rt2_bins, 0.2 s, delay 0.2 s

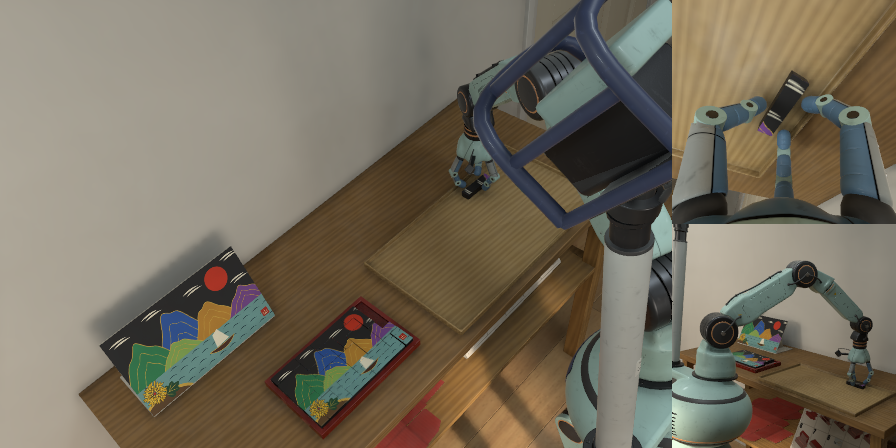R 526 -239 30, 0 1 -100, 100 -3 0, 47, tips 0 -31 147, 27 16 146, -27 16 147. Base. Camera -226 748 1221, 56 -40 -73, -69 -71 -13

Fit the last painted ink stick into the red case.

0 128 129 127 128 128 128 171 128 128 128 128 128 128 128 128 128 128 128 128
